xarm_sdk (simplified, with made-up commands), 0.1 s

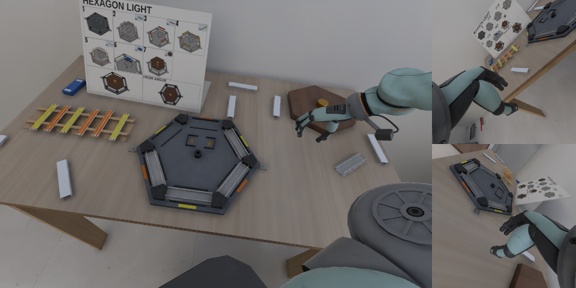R 316 -453 96, 2 2 -100, 77 64 3, 37, tips 12 14 105, 18 64 106, 3 65 105. L 371 299 171, 4 -2 -100, -87 50 -5, 41, tips 12 -12 104, 18 -66 106, 4 -66 105. Base. Head -28 45. Camera 136 -39 496, 52 -33 -79, -46 -88 7
right.set_servo_cartesian([316.1, -452.6, 96.4, 178.2, -0.2, 129.9])
right.set_gripper_position(394)
right.move_thumb(12.4, 14.4, 104.8)
right.move_index(17.8, 63.9, 105.9)
right.move_middle(3.4, 64.8, 105.4)
left.set_servo_cartesian([370.7, 299.4, 171.0, -177.1, 0.0, -119.9])
left.set_gripper_position(437)
left.move_thumb(12.3, -12.4, 104.2)
left.move_index(18.0, -66.5, 105.6)
left.move_middle(3.5, -66.4, 105.4)
base.move(0.0, 0.0, 0.0)
head.move(-28.0, 45.0)

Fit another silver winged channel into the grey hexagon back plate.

right.set_servo_cartesian([296.8, -476.4, 94.6, 178.1, -0.1, 122.7])
right.set_gripper_position(406)
right.move_thumb(12.5, 14.0, 104.8)
right.move_index(17.7, 64.0, 105.9)
right.move_middle(3.5, 64.2, 105.3)
left.set_servo_cartesian([370.7, 299.5, 171.0, -177.0, 0.0, -119.9])
left.set_gripper_position(442)
left.move_thumb(12.4, -12.1, 104.2)
left.move_index(17.9, -65.8, 105.6)
left.move_middle(3.5, -67.0, 105.4)
base.move(0.0, -0.1, 0.0)
head.move(-27.9, 45.0)
